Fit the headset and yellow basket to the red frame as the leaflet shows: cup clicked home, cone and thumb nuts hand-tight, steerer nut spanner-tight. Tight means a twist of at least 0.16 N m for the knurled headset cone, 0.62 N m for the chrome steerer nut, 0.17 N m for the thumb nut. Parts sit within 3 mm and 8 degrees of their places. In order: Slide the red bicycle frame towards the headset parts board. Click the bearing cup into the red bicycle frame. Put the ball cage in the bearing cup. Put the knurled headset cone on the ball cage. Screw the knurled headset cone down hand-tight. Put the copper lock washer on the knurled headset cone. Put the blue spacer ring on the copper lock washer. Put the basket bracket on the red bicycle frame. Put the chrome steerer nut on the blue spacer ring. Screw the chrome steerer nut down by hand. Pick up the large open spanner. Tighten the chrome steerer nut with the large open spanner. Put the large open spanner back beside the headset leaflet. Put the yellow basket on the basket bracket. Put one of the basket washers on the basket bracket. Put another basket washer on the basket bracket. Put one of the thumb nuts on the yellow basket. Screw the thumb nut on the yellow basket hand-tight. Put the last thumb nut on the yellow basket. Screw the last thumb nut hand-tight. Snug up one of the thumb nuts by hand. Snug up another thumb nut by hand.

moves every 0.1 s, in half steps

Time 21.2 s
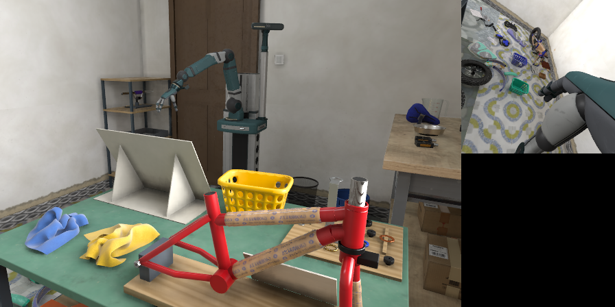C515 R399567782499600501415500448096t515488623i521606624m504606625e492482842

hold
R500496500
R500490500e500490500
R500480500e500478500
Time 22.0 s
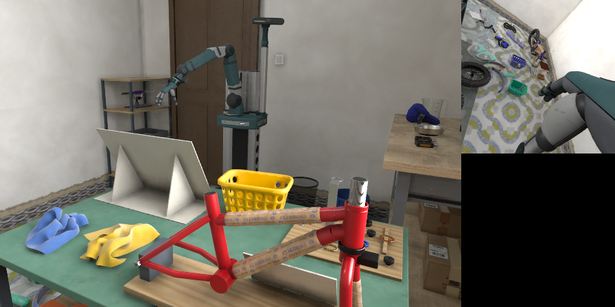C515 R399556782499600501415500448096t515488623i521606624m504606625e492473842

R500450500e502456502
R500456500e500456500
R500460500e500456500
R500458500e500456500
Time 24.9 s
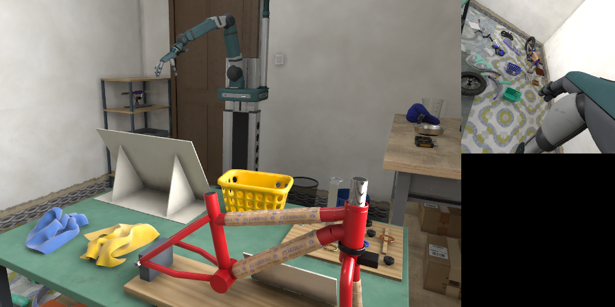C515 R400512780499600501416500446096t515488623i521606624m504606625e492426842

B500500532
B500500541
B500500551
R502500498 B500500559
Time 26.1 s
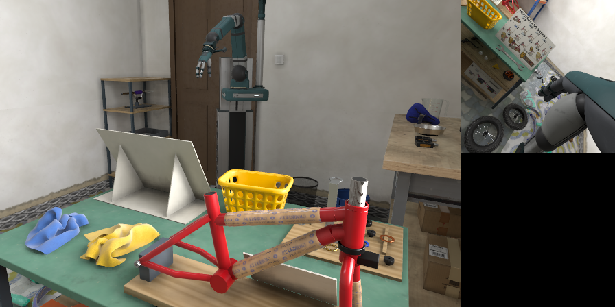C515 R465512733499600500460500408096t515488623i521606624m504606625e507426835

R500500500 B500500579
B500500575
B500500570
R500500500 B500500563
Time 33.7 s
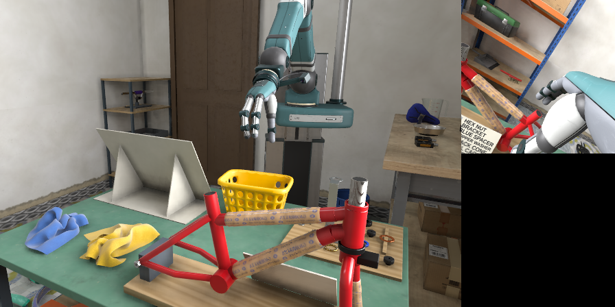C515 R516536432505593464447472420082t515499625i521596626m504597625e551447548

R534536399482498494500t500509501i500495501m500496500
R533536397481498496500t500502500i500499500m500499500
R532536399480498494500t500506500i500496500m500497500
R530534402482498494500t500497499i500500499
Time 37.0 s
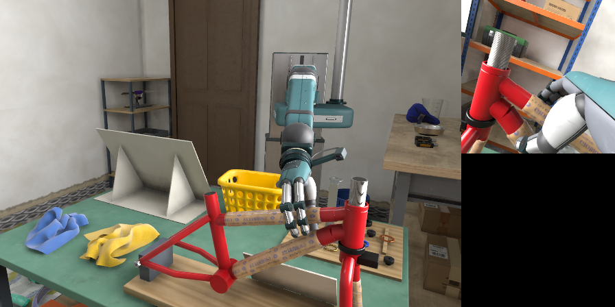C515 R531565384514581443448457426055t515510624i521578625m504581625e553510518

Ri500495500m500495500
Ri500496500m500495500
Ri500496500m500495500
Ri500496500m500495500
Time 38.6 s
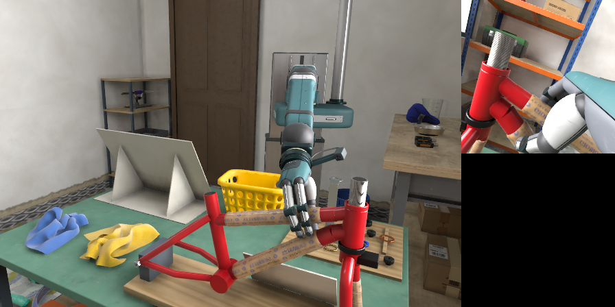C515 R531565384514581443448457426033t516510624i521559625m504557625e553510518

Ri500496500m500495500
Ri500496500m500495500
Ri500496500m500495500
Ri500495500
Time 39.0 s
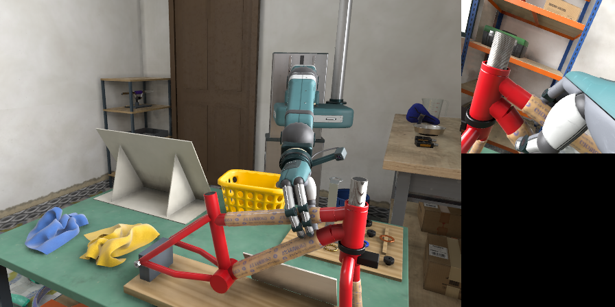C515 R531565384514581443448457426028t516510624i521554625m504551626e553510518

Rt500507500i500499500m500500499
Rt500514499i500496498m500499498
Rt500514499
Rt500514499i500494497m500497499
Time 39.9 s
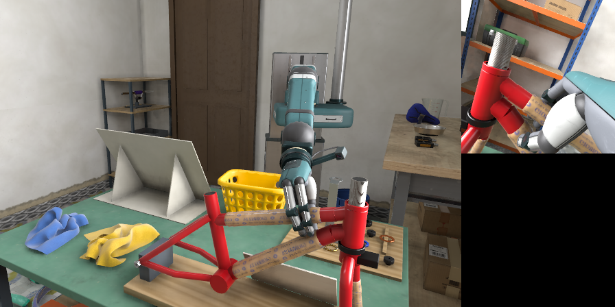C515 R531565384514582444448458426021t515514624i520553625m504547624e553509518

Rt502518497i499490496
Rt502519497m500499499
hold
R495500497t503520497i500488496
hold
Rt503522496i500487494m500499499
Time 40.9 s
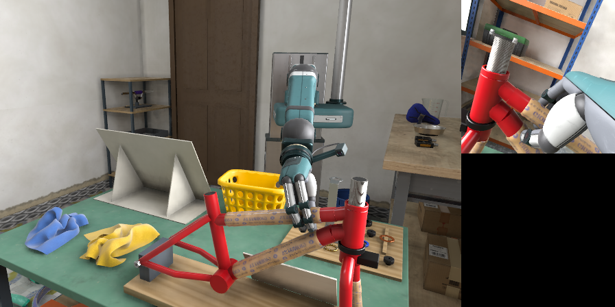C515 R531564384515582445448459425011t514521623i521551624m504545622e553508518

R496474499t503523495i499486494m500498499
R496470503495500503500t503527493i497482493m501493498
R499470515495498507500t502520493i495481492m501492497
R501472533498496511500t502522493i494480491
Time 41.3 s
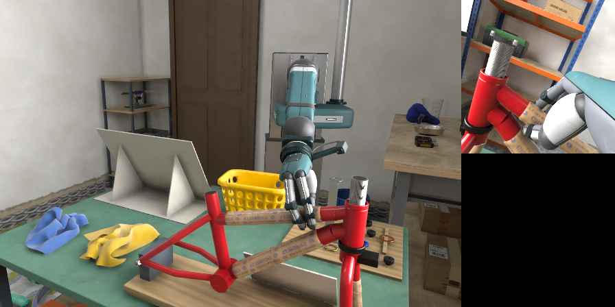C515 R531562385513582445450457425004t515529623i522550625m503544624e553503519

R500476549501496514500t503524492i495478489m502493496
R496480558501496514500t503525491
R488484562503496516500t502526491i497477489m501492496
R487486562503496516500
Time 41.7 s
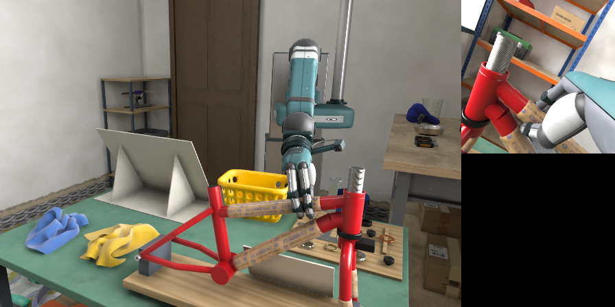C515 R531561395506584446458453422005t520528623i522551626m505544624e554489521

R486484560503496516500
R488482560503496516500
R490482557503496516500
R489482555503496516500
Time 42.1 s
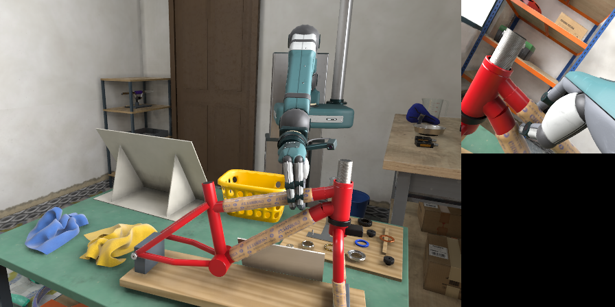C515 R530561405499586448466451420005t521527624i521550626m506544625e553478525

R485484556503496516500
R483486557503496516500
R481488555503496516500
R482486551505496513500
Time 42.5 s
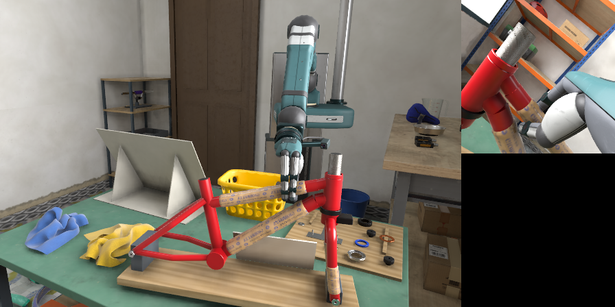C515 R528562415490586451474450417005t522527624i521550625m506545626e553471528

R487486537504498509500
R490486522
R492484510498500502500
hold
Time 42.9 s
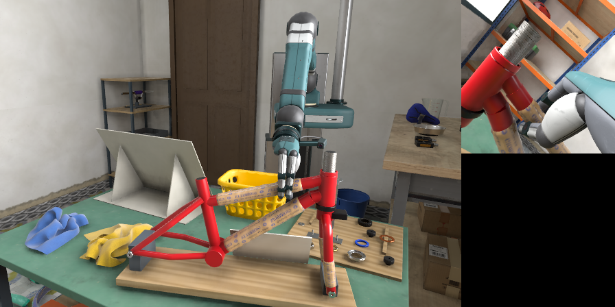C515 R527562418488587452476450417005t522527624i521549625m506545626e552469530

hold
R497482517
R499482527
R502486528
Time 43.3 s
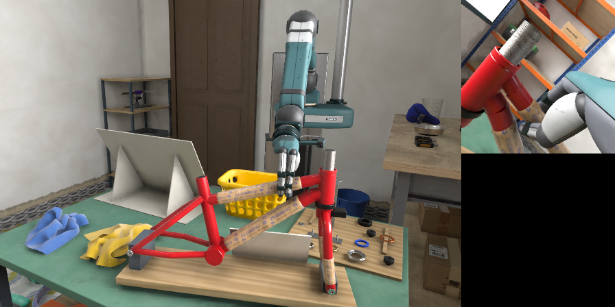C515 R527561421488587452476450417005t521527624i521549625m506545626e553467531

R501494522
R501502514
R500508508
R501514506
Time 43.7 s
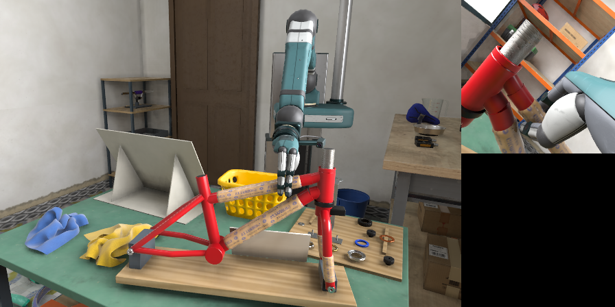C515 R527562422488586451476449417003t520529623i521549625m506545625e553467531

R503520505
R504524507
R504524507t500520493
Rt499520492
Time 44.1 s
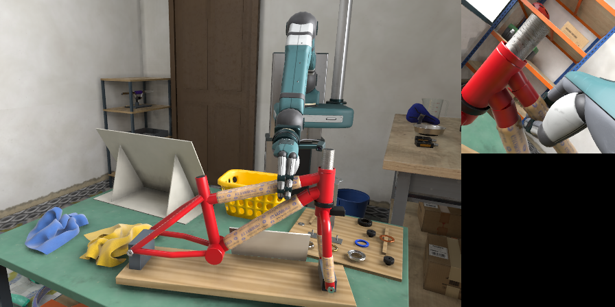C515 R527564421488586451476449417000t519536621i521551626m505541623e552469530

hold
hold
hold
R500498500500500500500
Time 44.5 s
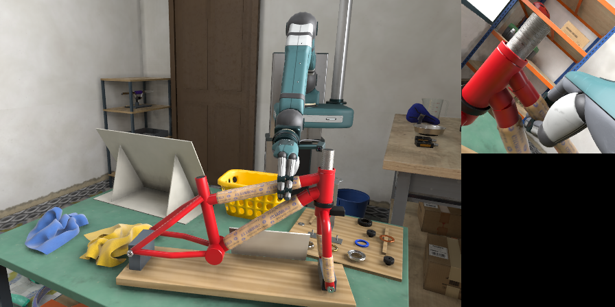C515 R527564421488587451476450417000t518537621i521550626m505541623e552469530

R500498500
hold
hold
hold
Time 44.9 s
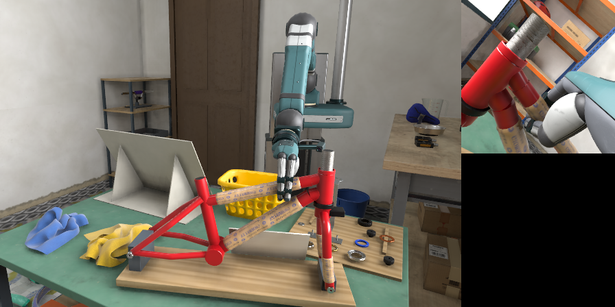C515 R527565420488587452476450417000t518536621i521550625m505541623e552469530

hold
hold
R500498502500500500500
hold
R501496506
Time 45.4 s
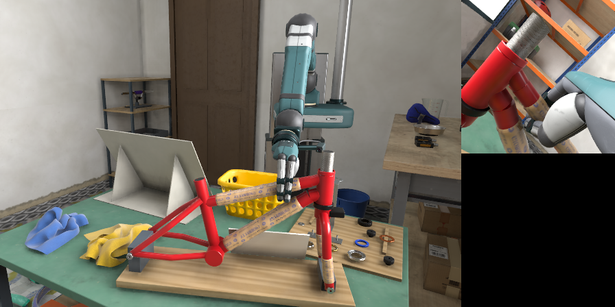C515 R527565420488587452476451416000t518536621i521550625m505540622e552470529

hold
hold
R501496506
hold
Rt500511496i498485493m500498498
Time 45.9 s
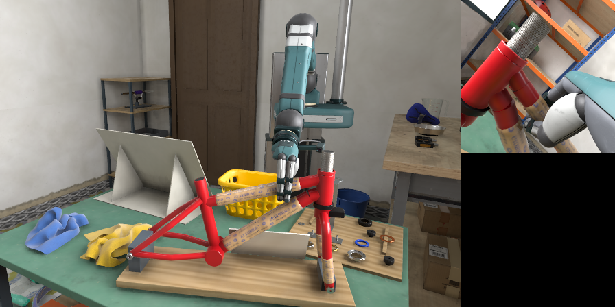C515 R527565420488587452476451416000t518536621i521550625m505540622e552470529

Rt500503500i500496499m500499500
Rt500499500i500502500m500502500
Rt499497500i498504500m500503500
Rt499493500i499505499m501508499
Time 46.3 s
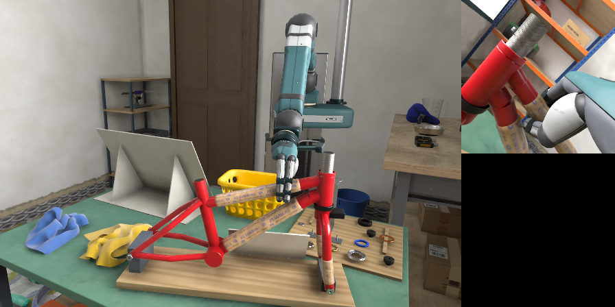C515 R526565420488587452476451416001t519534621i522555626m506546624e552470529

Rt498477502i498525498m502528500
Rt497467504i500540497m501545499
Rt498468503i499532499m500548497
R504500499t498480501i499519500m497524500
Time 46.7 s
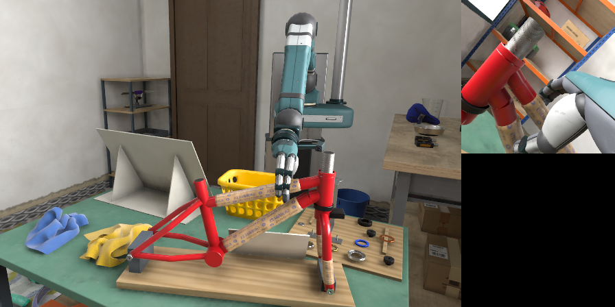C515 R527564421488587452476450417076t516501625i521591624m507593623e552469530

Rt499495500i499504501
Rt499503499m497497502
hold
R498500500
hold
R498500500
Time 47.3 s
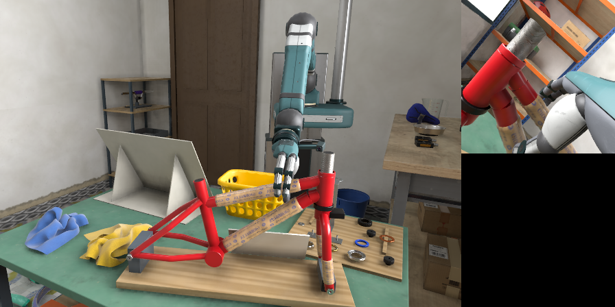C515 R527564421488587452476450417076t515502624i521592625m504593625e552469530

hold
hold
R506486517
R513470532
R515446540
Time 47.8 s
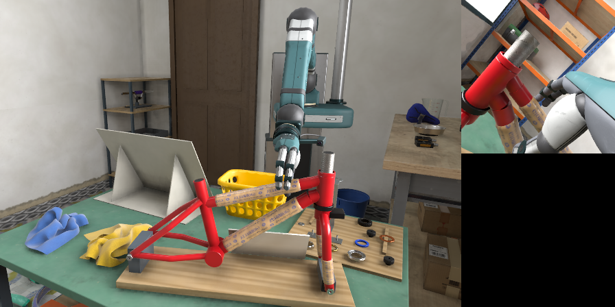C515 R528560425488587452476450417076t515502624i521592625m504593625e553465532

R512428536
R505414522500500500500
R500404502
R497400486
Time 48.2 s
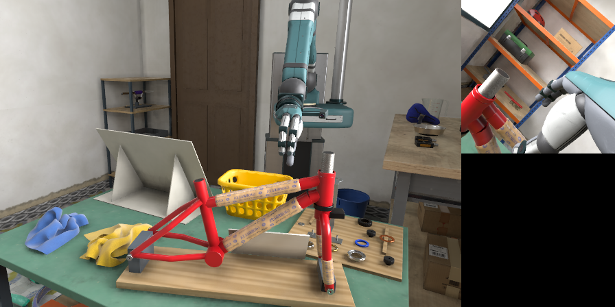C515 R529542428488586451476450417076t515502624i521592625m504593625e555453541

R497398476
R508400470506496499500
R526406466510494498500
R554430466518490496500
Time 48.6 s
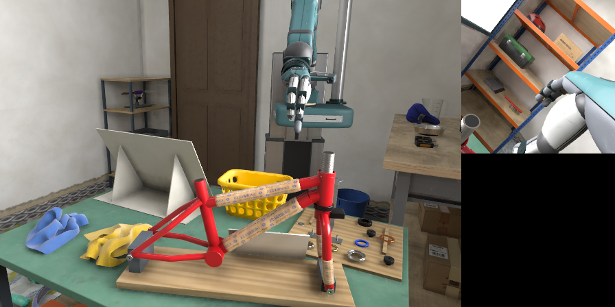C515 R533522422490589455478454414076t515502624i521592625m504593625e558447546

R579460469524486497500m500499500
R592496479528484496500
R592526493528486496500t500502500
R582554509524488497500t500501500i501498500m500498500
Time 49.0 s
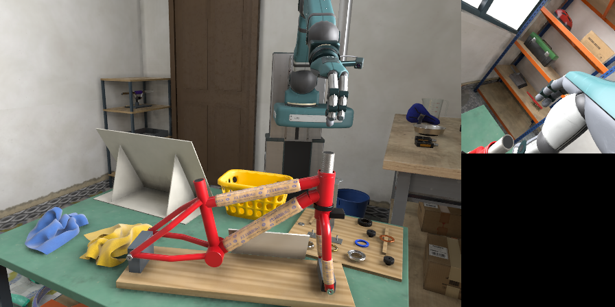C515 R551523419497596473486473405075t515502624i521592625m504592625e563448544

R568572524518490498500t500502500i501500500m500499500
R554582534514492499500t500506500i500497500m500498500
R545586540512494499500t500503500i500496500m500497500
R543590540512494499500t500506500m500498500
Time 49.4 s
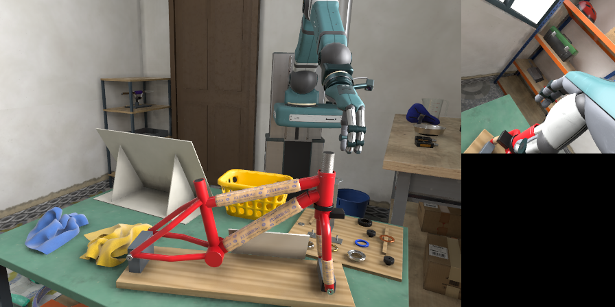C515 R562541427499599483492483402068t515506624i521589625m504589625e567450542

R541590540512494499500t500501500i500497500m500497500
R541588540510494500500t500504500m500499500
R541588540510494500500t500501500
R541590540512494499500t500505500i500497500m500499500
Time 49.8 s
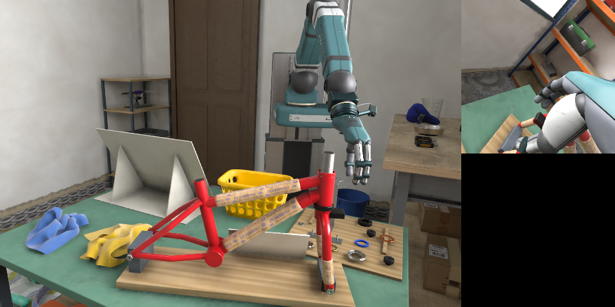C515 R570559436500600491497491400063t515509624i521587625m504588625e569453538

R541588538512492499500t500501500m500496500
R541586538510492500500t500504500m500498500
R538582537508494500500t500499500i500498500m500497500
R531564530508494500500
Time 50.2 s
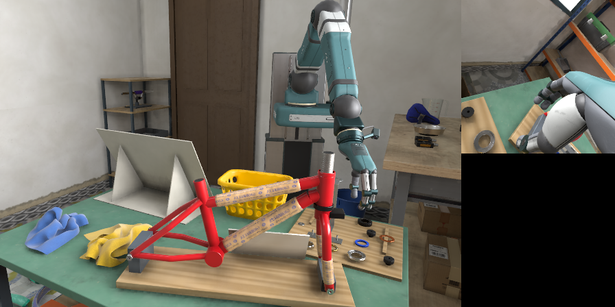C515 R578577444500600498502498400058t515512624i521584625m504585625e573459534

R521546522
R511524512502498500500
hold
hold
hold
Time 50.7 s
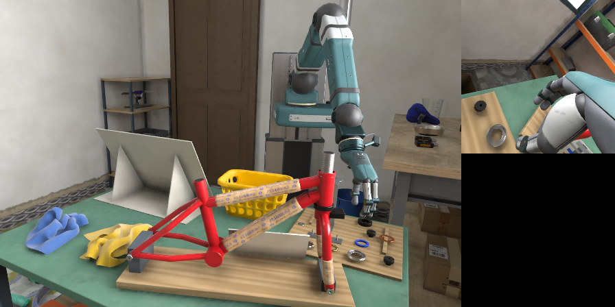C515 R580582446500600499503499400058t515510624i521583625m504584625e574462532

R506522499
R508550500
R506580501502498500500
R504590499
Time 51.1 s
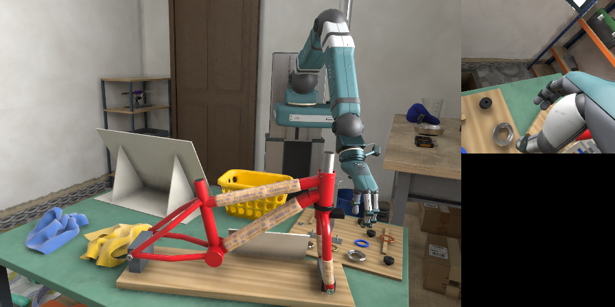C515 R581591446500600500504500400058t515510624i521583625m504584625e574468528

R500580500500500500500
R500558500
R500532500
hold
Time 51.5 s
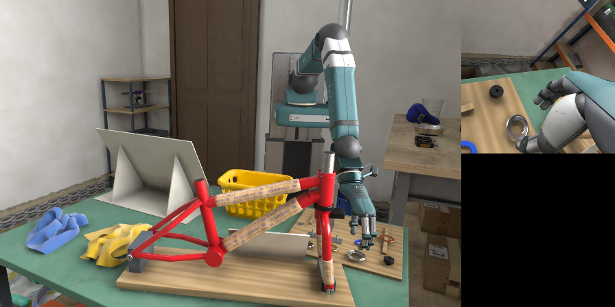C515 R581604446500600500504500400058t515510624i521583625m504584625e575478523

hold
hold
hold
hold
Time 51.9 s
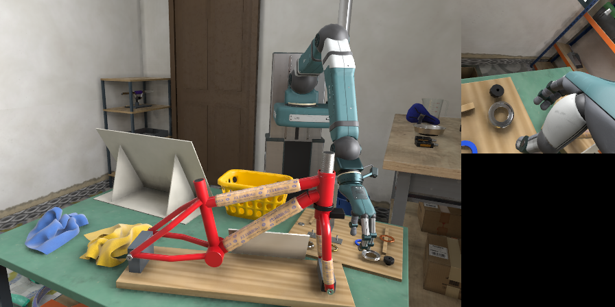C515 R581604446500600500504500400058t515510624i521583625m504584625e575478523

R519500502500496500500
R539502502500492500500
R547504502500492500500
R543504501500492500500
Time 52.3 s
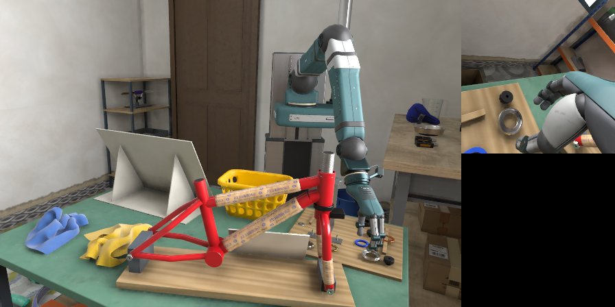C515 R588604446500600500508500400058t515510624i521583625m504584625e578478523

R527502501
hold
hold
hold
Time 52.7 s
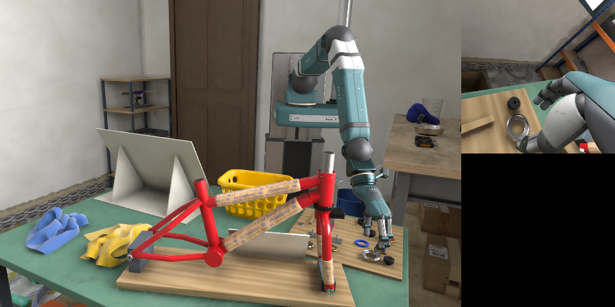C515 R591605446500600500510500400058t515510624i521583625m504584625e580479523

R500516500
R500532498
R500546498
R502548498
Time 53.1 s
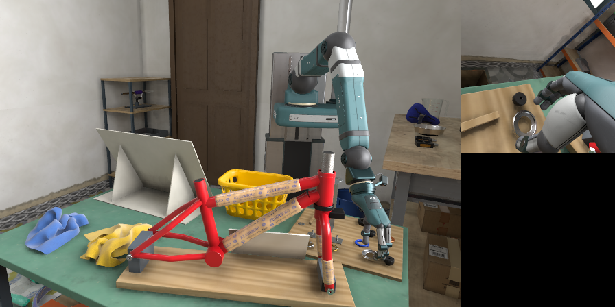C515 R591612446500600500510500400058t515510624i521583625m504584625e580483521

R500544500
R500532500
R500518500
Ri500501500
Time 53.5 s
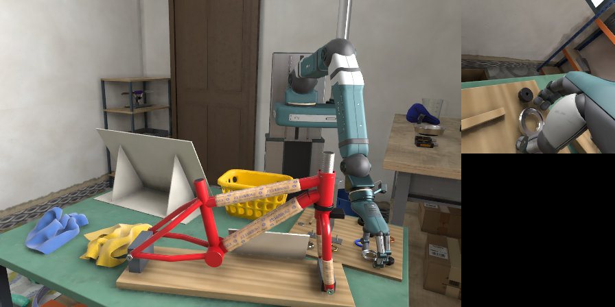C515 R591616445500600499510499400058t515510624i521582625m504583625e580488520

R498514502t500500501m500500501
Ri500502500
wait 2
R498512502
R498510502
Rm500501501
Rt500504500i500495500m500495501
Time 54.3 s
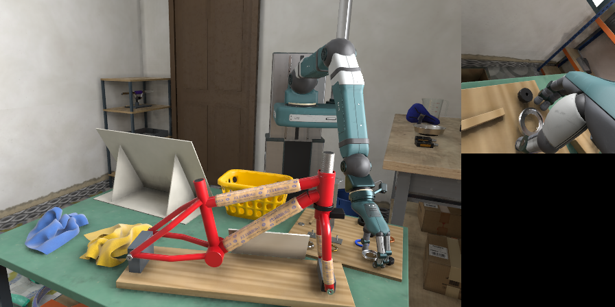C515 R591615445500600500510500400058t515510625i521584625m504583625e580488520

Rm500495500
Ri500495500
Rt500504500i500495500m500495500
Rt500505500i500495500m500495500
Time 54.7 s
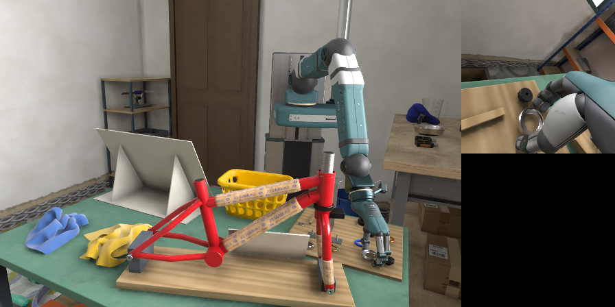C515 R591615445500600500510500400053t515511625i521578625m504579625e580488520

Rm500495500
Ri500495500m500495500
Rm500495500
Ri500495500m500495500
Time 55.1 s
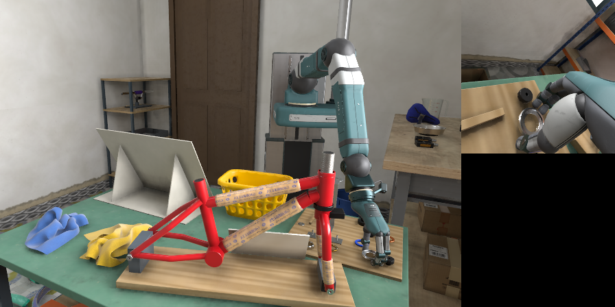C515 R591615445500600500510500400048t515511625i521576625m504573625e580488520

Rt500501500m500495500
R499510504i500495500m500495500
Ri500495500m500495500
Ri500499500m500495500
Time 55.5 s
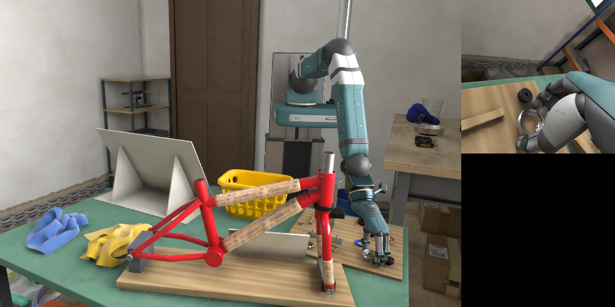C515 R591615445500600499510499400045t515511625i521575626m504567625e580488520

Rm500495500
R499510504t501509499i500494499m500499499
Rt501517498i500489498m500497498
R499508504t502524496i500484496m500495497
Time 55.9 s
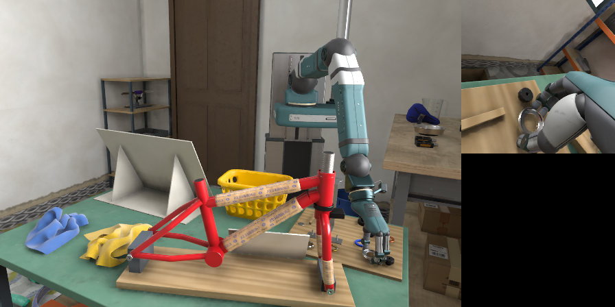C515 R591616446500600500510500400039t515514624i521569625m504567625e580488520

Ri500489497m500493497
Rt502523496i500491498m500490497
hold
hold
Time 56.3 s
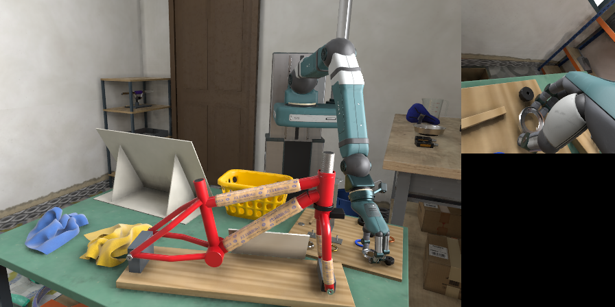C515 R591616446500600500510500400037t515515624i521568624m504565625e580488520

R500488498
R500466498
R500434498t501519497i499493499m501492498
R498410502t500515498i499495499m501493498
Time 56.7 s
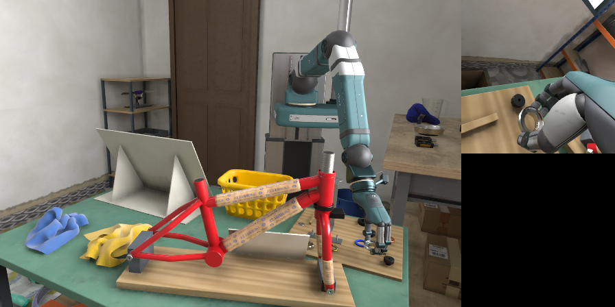C515 R591606446500600500510500400037t516516624i521569625m504566626e580482522

R498396500t500516498i499493499m501492498
R500394500m500491497
R500392500t500518497i500491498
R500390500t500520496i500490497m500490496
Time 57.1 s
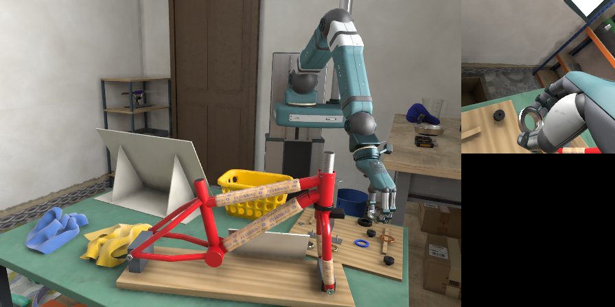C515 R591584446500600500510500400037t516516624i521569625m504566626e579466529

R498390498t500522496
R495392497m501490496
R486392491500502500500
R477396487500504500500t500518497i499492499m501491497
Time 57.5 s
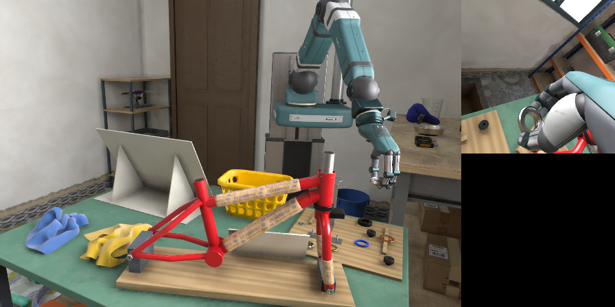C515 R589561445500600499509499400036t515516624i521568625m504566625e577453539

R464402477502508500500t500515498i499494499m501492497
R453408471502510500500
R439418464500510500500
R432428459500512500500
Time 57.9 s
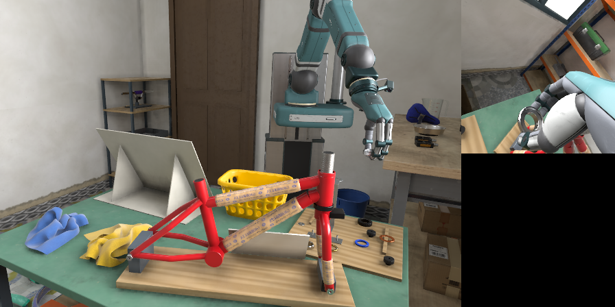C515 R579543438500600500502500400037t515515624i521569625m505566626e574447544

R423438455500512500500
R418446450500514500500
R414454449500514500500
R412458449500514500500
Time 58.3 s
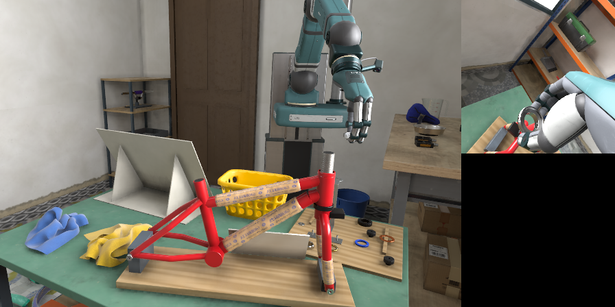C515 R562532428500600500492500400037t515515624i521569625m505566626e568450541

R412460451500512500500
R419460454498510500500
R435468463498508500500
R453478473498506500500
